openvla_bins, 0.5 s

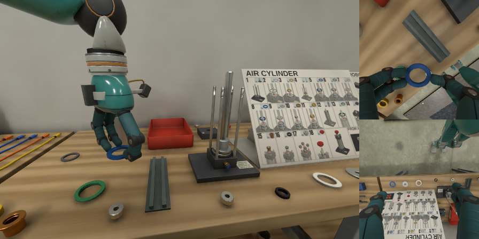R 358 -164 118, 0 95 31, -99 5 -14, 126, tips 0 -75 146, 12 74 147, -12 74 147. L -116 66 270, 0 96 29, 78 18 -60, 40, tips 0 28 130, 12 -29 131, -12 -29 131. Base. Head -9 17. Camera 241, 0 -96 -30

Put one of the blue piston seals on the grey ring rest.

128 128 128 128 128 128 255 128 128 128 128 128 128 128 128 128 160 138 163 128 128 128 52 128 128 128 128 128 128 128 128 128 128 128 128 128 128
